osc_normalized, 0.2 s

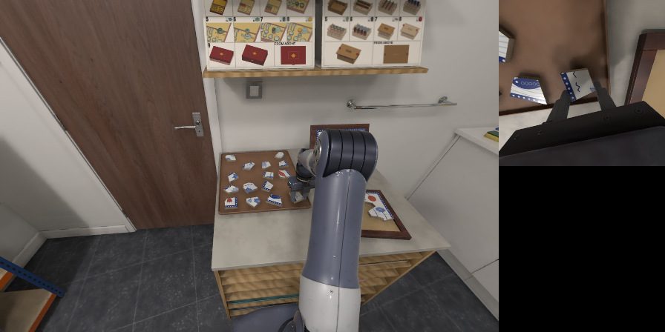R 554 -130 856, 0 0 -100, 11 -99 0, 47. Base. Camera 27 145 1492, 77 -7 -63, -10 -100 0

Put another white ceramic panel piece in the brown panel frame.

[0.000, 0.006, 0.034, 0.000, 0.000, 0.000, 0.33, 0.000, 0.000, 0.000]
